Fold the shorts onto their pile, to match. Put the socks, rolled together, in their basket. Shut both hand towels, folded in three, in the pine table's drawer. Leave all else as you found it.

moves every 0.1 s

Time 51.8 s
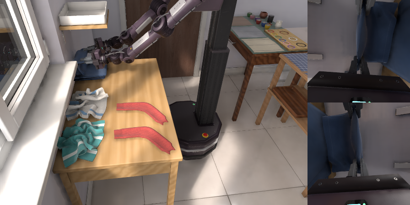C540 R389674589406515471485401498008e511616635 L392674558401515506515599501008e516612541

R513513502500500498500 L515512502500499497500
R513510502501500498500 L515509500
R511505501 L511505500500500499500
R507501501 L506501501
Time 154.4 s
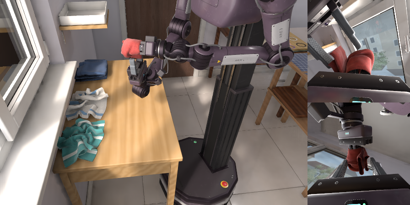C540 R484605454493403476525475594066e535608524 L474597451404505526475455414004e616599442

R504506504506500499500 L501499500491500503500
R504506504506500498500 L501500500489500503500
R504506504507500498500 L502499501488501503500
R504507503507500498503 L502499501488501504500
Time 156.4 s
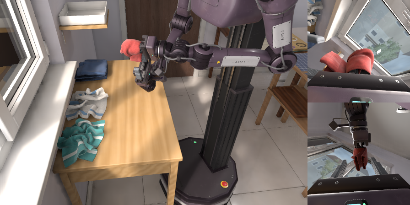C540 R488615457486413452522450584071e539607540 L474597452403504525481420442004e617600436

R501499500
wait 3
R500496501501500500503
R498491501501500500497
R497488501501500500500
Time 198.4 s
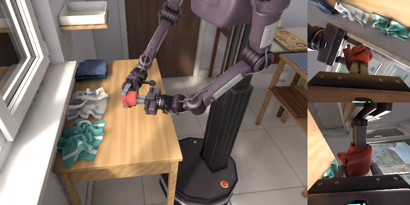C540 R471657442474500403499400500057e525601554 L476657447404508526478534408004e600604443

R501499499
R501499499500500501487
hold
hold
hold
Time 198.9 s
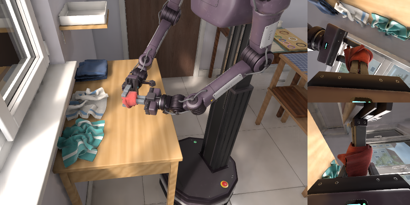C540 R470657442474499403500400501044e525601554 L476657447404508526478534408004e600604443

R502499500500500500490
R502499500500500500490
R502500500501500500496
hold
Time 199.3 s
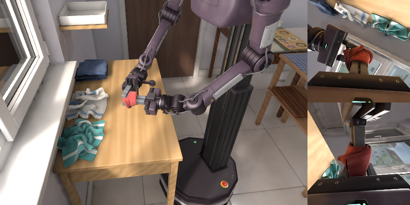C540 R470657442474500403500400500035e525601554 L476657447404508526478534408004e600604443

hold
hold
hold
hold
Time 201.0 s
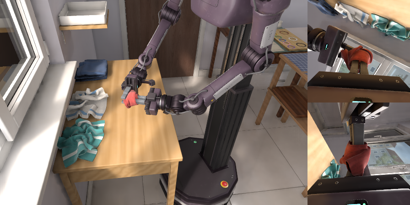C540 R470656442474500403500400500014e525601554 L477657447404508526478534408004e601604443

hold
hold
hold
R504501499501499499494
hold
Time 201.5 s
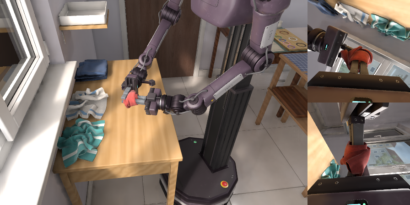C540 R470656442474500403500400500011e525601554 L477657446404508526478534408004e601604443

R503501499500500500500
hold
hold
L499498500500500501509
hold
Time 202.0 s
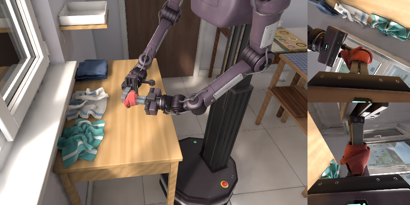C540 R470656442474499404500400501011e525601554 L476657446404508526478534408004e601604443

L500498501500500501514
L500498501500500501505
hold
hold
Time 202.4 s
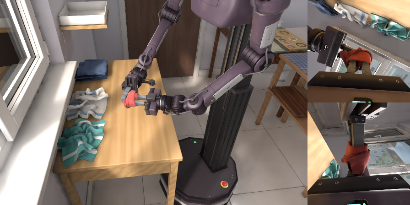C540 R470656442474499403500400501010e525601554 L477657446404508525479533408015e601604443

L500497501
hold
L500498500
L502498500
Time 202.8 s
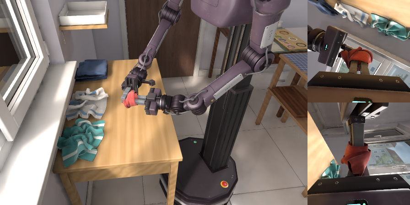C540 R470656442474499403500400501010e525601554 L477657446404508526478533408007e601604443

L504497500
R503501500 L505497499501500500506
L506498499501501500503
L506498499
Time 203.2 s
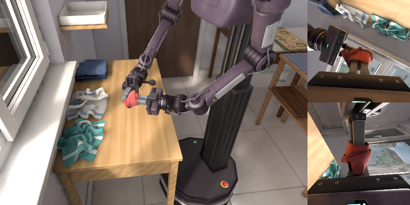C540 R471656442474499403500400501010e525601554 L478656446404508526478534409007e602603443

L506499498500500501500
L507499498500500501497
L508498499500500501497
L508499497500500500504
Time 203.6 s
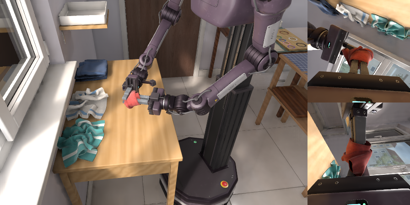C540 R471657442474500403499400501010e525601554 L480656446404507526478534409005e604603444

L508500497
L507500497
L506501498
hold
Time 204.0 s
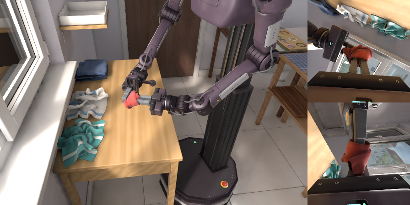C540 R471657442474500403500400500010e525601554 L482656445404508526478534409008e605603443

L502500499
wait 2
L502500500
L505500499
L509499498
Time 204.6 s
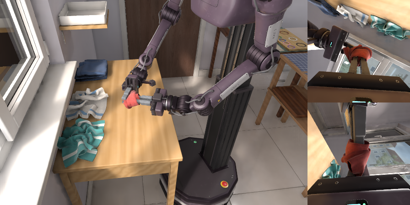C540 R470657442474500403500400500010e525601554 L483656445404508526478534409008e606603443

L513498497
L514498496
L514499496496500500500
L514499497492501500500
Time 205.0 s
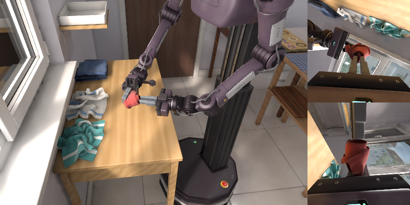C540 R471657442474500403500400500010e525601554 L489656443404509526478530407008e610601444

L514499497489501500500
L513499496487501500500
L513498496487502500500
L512499496487502499500
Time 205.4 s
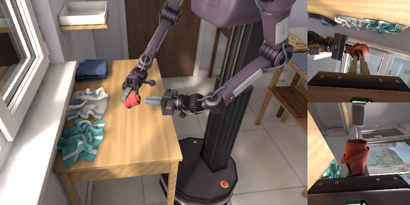C540 R471657442474500403500400500010e525601554 L495655442405515526475512404008e616598443

L509499498490501499500
L507499499493501500500
hold
L502499500
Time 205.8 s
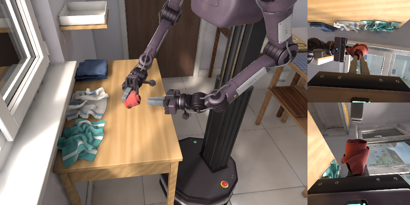C540 R470657442474500403500400500010e525601554 L497655441405518526474503403008e619597443

hold
hold
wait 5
R499496502 L501499500495501501500
R497491505501501500500 L501498499490502503503
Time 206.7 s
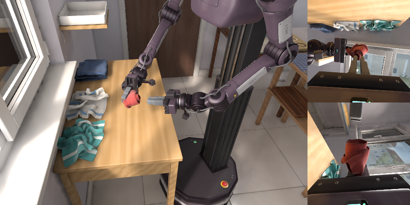C540 R470656443474500404500400500010e525601555 L497655441405518526473498404008e620597443

R496488508501502500500 L501496498487503504500
R496486510501503500500 L501495497484503505504
R495485510500503499500 L502496497483504505500
R494485510500503499500 L502496498483504505500
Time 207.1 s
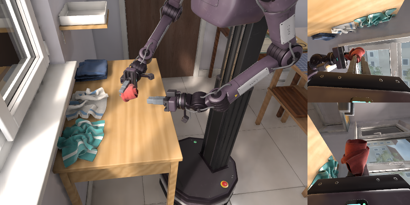C540 R467650447470501405499400499010e527599561 L497653440405518527469473409012e621597439

R494485510501502500500 L501495497483504505500
R494485510501502500500 L500495497483504505500
R494485510501503500500e506496510 L500495497484504505500
R494485510501503500500 L500494497484504505503
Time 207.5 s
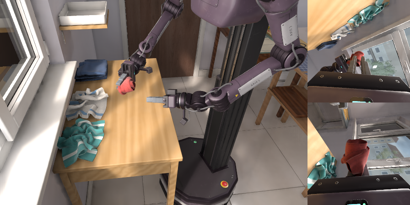C540 R464643451466503406499400497010e528597566 L496651439406518528467448421012e623597435

R495486511501502499500 L501495497483504505500
R494486511500502499500 L501496497483504505504
R494486510500503500500 L501495496483504505500
R494486510501503500500 L501494497483504505506
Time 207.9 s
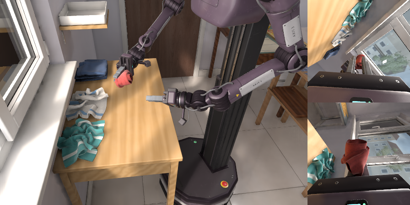C540 R461637456462504407498400496010e530594571 L496649438406519529467427440019e625596431

R493486510501503500500 L502495497483503505500
R493486510501503500500 L501494496484503505500
R494486511 L501494496484504505500
R495486511501502499500 L500494496483504505500
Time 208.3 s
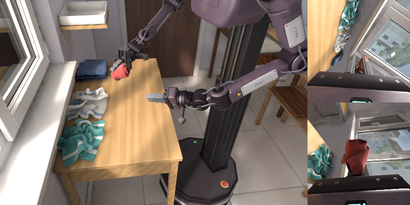C540 R457631461459506409497400495010e530590575 L497647436406520529470412463018e626595427

R494486511501503499500 L500494497483504505500
R494486512501503500500 L501494497483504505503
R494486511501503500500 L501494497483504505500
R494486511501503500500 L500494497483504505504
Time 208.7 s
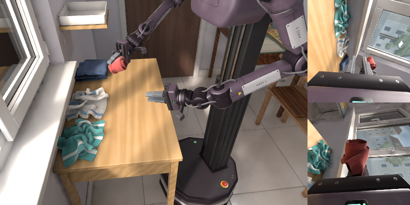C540 R454625466455508411496400493010e531587580 L496645435407521530475404489019e628595423

R492486511501503500500 L500495497484504505500
R493486510501503499500 L500494497484504505500
R493486510501503499500 L500494496483504506500
R493486512502503498500 L500495496483504506500
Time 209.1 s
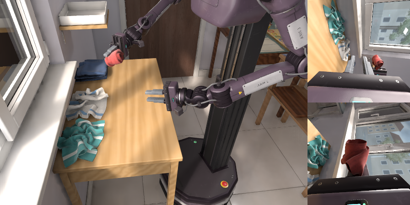C540 R450619471451510413495400492010e531583584 L496642433407521530483403516022e628594418

R493486512502504498500 L500495496484504506500
R493486511502504499500 L500494496484504506505
R493487511502504499500 L499494496484504506500
R493486512502504498500 L499494496484505506503
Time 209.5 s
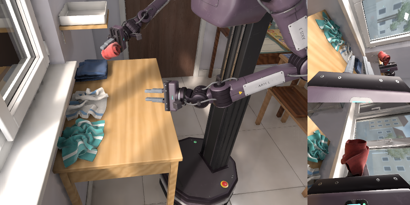C540 R447614476446514417492401489010e531578588 L495640432407520531494409541022e628593413

R493486512502504498500 L499494496484505505500
R492486512502504499500 L498493496483504506504
R492486512502504499500 L497493496483504506500
R493486512502504498500 L498493496484504506500
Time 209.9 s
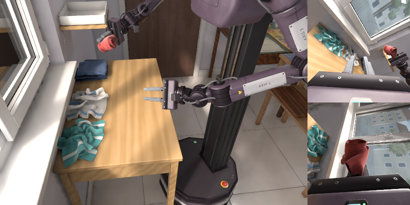C540 R443608482442517421489402487010e530572591 L493637430408521532504423563026e628592408

R493486512502504498500 L498493496484505506500
R493486512502504499500 L498493495484505506500
R492487512502504499500 L497493495484504506505
R492488512502504498500 L497494496484504506503
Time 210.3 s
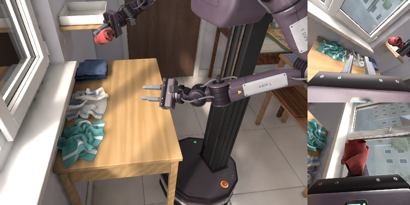C540 R439602487437521425486402485010e529566595 L492634428408521533516442580031e627591403

R492489513502504498500 L497494496484504505500
R492488513502504499500 L496494496483504505500
R492487513502504499500 L496493496483504506500
R492487513502504498500 L496493496484505506500
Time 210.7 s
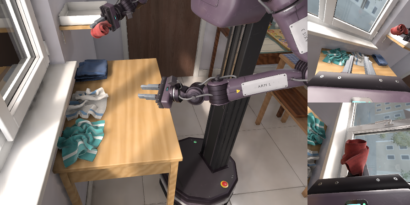C540 R434597493433524429483403483010e529560597 L490632426408522534525466591029e625591398

R493488513502504498500 L496493496484505506500
R493488513502504499500 L496492495484504506500
R492487513502504499500 L496493495484504506500
R492488513502504498500 L496493496483504506503
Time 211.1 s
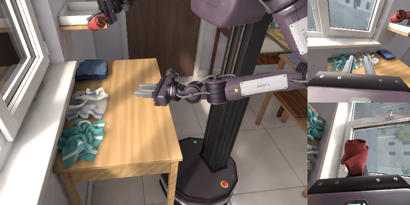C540 R430592499430528434480404481010e530557599 L487629424409523534533492594029e623590393

R492488513502504498500 L495493496483505506500
R493488512502504498500 L496494495485504505500
R495491510 L497494495488503504500
R497493507501502499500 L499495497491502503500
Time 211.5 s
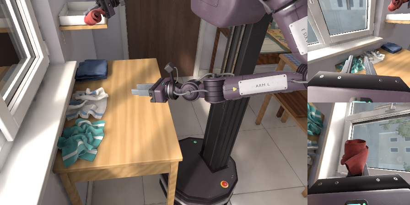C540 R427588504428530438477405480010e532556599 L485626422409524535539515591032e621588388

R499496503 L500497499496501502500
hold
L501500499
L501500499500500500500
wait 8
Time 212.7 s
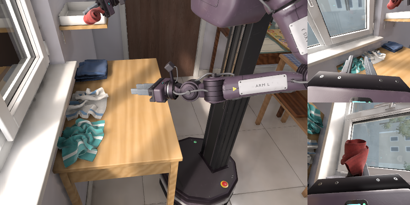C540 R426587505427531439476405480010e532556599 L485626422409524535539517590032e620588388

R498497507501502499500 L501500499500499498504
R493495516502504497500 L500500498499498496500
R489494523502505496500 L498499498499498494500
R487493528502507496500 L497499497499497492500
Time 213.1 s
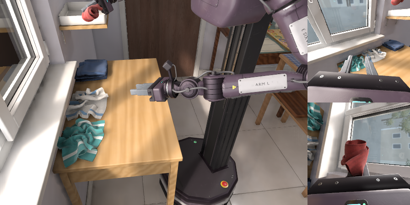C540 R423585511425534443472406480010e533557599 L484626422410529532538516591036e620588387

R486493530503507495500 L496500496499497492500
R487493529503507495500 L496501495499497492500
R488493528503507495500e497494502 L496500494498497492500
R488494528503508495500e496493503 L496501495498497492503
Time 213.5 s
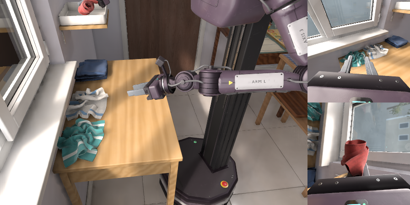C540 R416583524422542453464409480010e533556599 L482627420413541527535513593036e617589386

R488495529503508495500e495495502 L496501495499497492500
R488495530503507495500e495495502 L496501495499497492500
R488495530503507495500e493492502 L495500495499496492497
R489496530503507495500e493492502 L495501495499496492497
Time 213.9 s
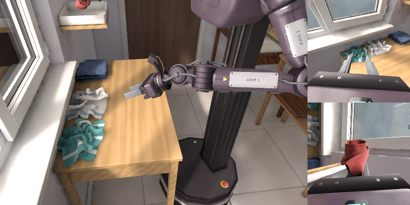C540 R410581538421549463455413481010e531554600 L479627418418552522532510594039e612591385

R490497530503507496500e493493501 L495502494499497492500
R490498530502508496500 L495502494499497491500
R491499531502508495500 L495502494499496490500
R491499532502507495500 L495502494499495489500
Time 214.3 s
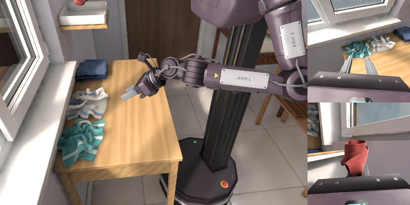C540 R405581552421555474447417483010e528552600 L476628415424563517528507596036e604594384

R491500534502507494500 L494502493499495489500
R491501536501508494500 L493502493499495489500
R490502536501508495500 L493503492499494488504
R491502534501507495500 L493503492500494488500
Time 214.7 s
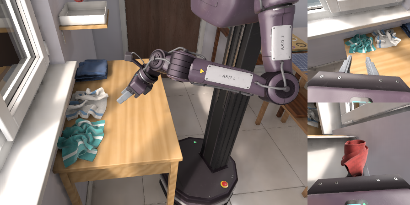C540 R400582567423562484439421488010e525549600 L473630412436576510520505598040e591597386

R492502530501507495500 L492503492500494489500
R494503526501507495500 L492503492499494489500
R496506519502506495500 L493503493499495488500
R497509512501505496500 L494502493498495489500
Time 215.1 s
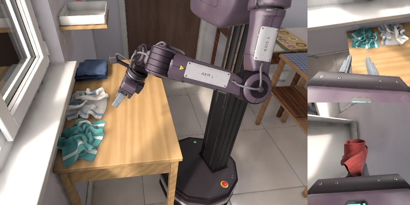C540 R396584579427568492433426493010e520544599 L469631409449586504512502599040e574600391

R499512508501503497500 L495502495497496490503e463494506
R501513505 L494499500498498492500e464480484
R502514503500501499500 L496499499498497493500e466462459
R503513502 L499502494498496493500e471460459
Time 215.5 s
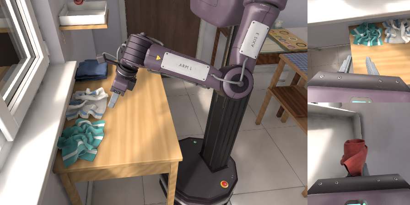C540 R395590582429570495430428495010e519543599 L465631409460592499507505600043e559591384

R503510500500501499500 L501503492498497494495e477469475
R503505499 L502501496e487483490
R502501500500500499500 L502499499500499499500
L502499500500500500505
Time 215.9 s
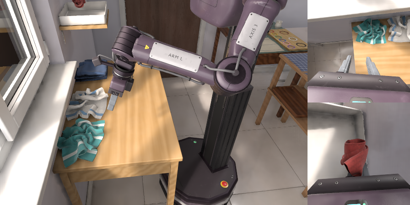C540 R395594582429571495430429495010e519542599 L465632406466594496504506600043e554582377

L501499500500500500500
hold
R502498498
hold
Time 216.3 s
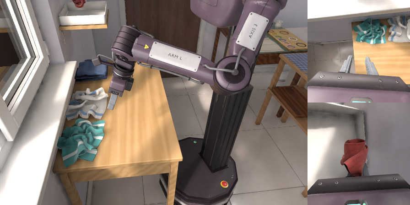C540 R395594582429571495429429495010e518542599 L465632407466594495504506600038e554582377

hold
hold
hold
hold
hold
R502498499
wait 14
R502501500
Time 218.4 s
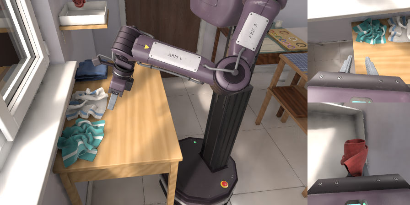C540 R395593582429571495430429495010e518542599 L465632407466594496504506600038e554582377

R502503500
R502504499
R502504499
R502505499
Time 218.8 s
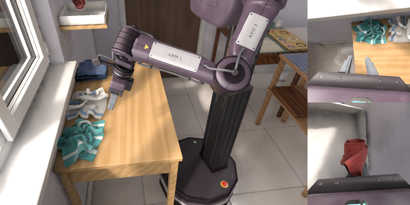C540 R395596582429571495430429495010e518542599 L465632407466594496504506600038e554582377

R502505500
R501504500
R501504499
R502504499
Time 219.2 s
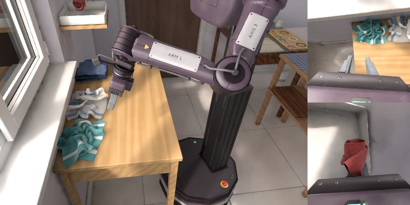C540 R394598582429571495429429495010e518542599 L465632407466594496504506600038e554582377

R502504500
R502504500
R502504499
R502504499
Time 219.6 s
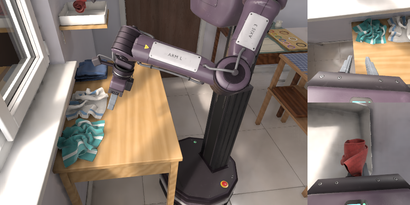C540 R394601582429571495429429495010e518542599 L465632407466594496504506600038e554582377

R502504500
R502504500
R502504499
R501504499
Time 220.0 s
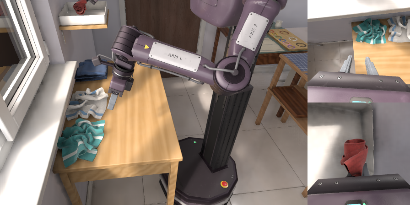C540 R394603583429571495429429495010e517541599 L465632407466594496504506600038e554582377

R501504499
R502504499
R502504500
R502503500
